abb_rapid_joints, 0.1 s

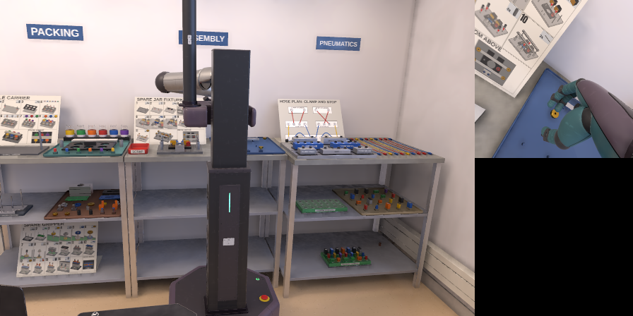R joints -48 96 -78 109 136 67 -73, 567 -26 115, 0 2 -100, 100 1 0, 34, tips 15 22 125, 24 71 125, 6 72 125, -10 41 65, -22 39 59. Torso joints 839. Base. Camera -1489 186 472, 96 -15 -25, -15 -99 3
MoveAbsJ [-48.1,95.7,-77.9,109.4,135.8,67.2,-73.1], vmax, fine, tool0;
g_MoveTo 34.4;
Set_thumb [15.0,22.0,124.5];
Set_index [23.9,71.2,125.4];
Set_middle [5.9,71.5,124.9];
Set_ring [-9.9,40.8,65.1];
Set_little [-21.5,39.2,59.4];
Set_torso [839.0];
Set_base [0.0,0.0,0.0];

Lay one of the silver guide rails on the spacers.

MoveAbsJ [-33.5,96.8,-81.5,93.0,132.8,66.5,-70.8], vmax, fine, tool0;
g_MoveTo 34.3;
Set_thumb [15.2,21.5,124.3];
Set_index [23.9,71.1,125.3];
Set_middle [5.9,71.0,124.6];
Set_ring [-9.9,39.8,65.6];
Set_little [-21.4,39.3,60.0];
Set_base [-0.1,0.0,0.0];
